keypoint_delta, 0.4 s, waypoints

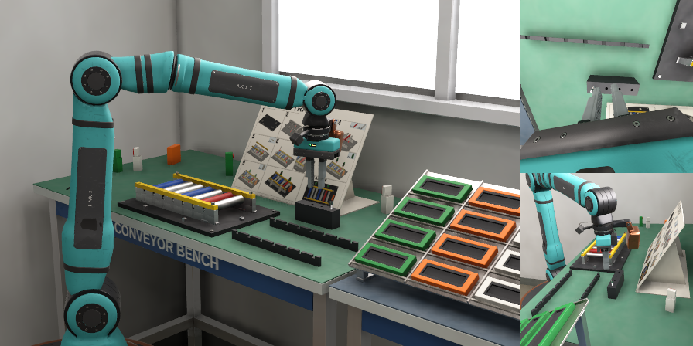R 142 568 2062, 0 100 0, -89 0 46, 18. Base. Camera 1508, 0 25 97, 100 1 0

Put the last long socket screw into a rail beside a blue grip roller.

R540515499504500509497500491 B500500500
